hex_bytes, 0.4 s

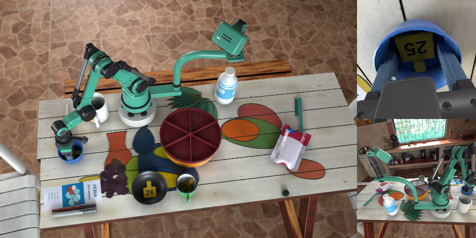R -349 1282 604, 0 100 0, -14 0 99, 51. Camera 1300, 3 86 50, 100 -3 0

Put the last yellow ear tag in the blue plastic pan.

8008007818008008005ED
